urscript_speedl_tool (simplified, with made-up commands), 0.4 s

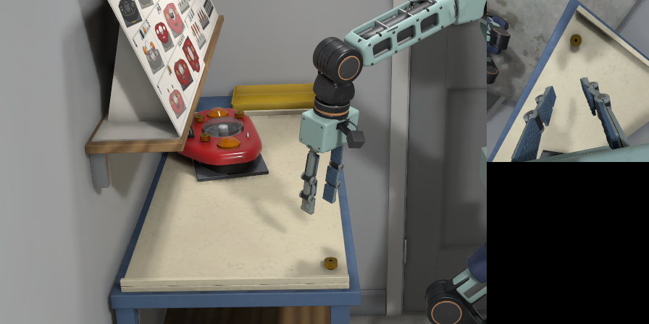R 109 681 1387, -12 99 12, -72 0 -69, 50. Base. Camera 809, -2 40 92, 100 5 0

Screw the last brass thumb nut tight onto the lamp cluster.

speedl(in_tool([0.155, 0.084, 0.041, 0.00, 0.06, -0.10]), a=5)
rq_move(163)
set_base([0.000, 0.000, 0.000])
